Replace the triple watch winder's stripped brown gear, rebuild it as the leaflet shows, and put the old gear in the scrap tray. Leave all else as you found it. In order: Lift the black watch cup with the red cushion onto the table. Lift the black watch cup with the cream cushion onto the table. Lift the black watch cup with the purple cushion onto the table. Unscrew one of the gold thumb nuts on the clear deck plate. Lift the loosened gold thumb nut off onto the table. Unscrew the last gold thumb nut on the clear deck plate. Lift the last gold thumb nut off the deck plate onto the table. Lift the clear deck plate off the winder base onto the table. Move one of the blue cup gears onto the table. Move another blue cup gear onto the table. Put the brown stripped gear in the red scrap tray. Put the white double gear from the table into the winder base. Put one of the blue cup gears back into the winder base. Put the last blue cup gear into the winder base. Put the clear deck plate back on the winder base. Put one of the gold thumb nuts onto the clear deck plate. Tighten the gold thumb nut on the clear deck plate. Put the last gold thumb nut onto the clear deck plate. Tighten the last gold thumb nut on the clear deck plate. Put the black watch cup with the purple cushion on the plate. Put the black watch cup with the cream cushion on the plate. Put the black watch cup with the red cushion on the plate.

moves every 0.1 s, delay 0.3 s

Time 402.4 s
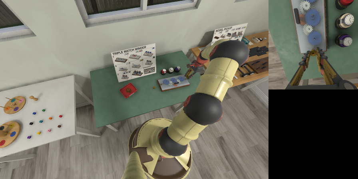C562 R637701389499600496480503598023e591570318

R499498499500501500500
R499498499500502500500
R499498499500504500500
R499498499500505500500
R498498499500505500500
R498498499500504500500
hold
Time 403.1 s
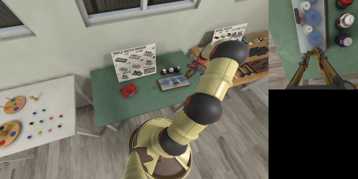C562 R637701389498600496482504598023e591570318

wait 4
R498498499500501500517
hold
R499497499
hold
hold
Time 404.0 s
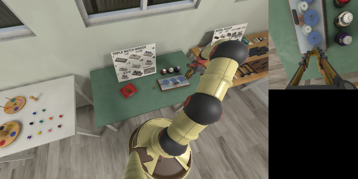C562 R637701389498600496486504599023e591570318

hold
hold
R499498499
hold
hold
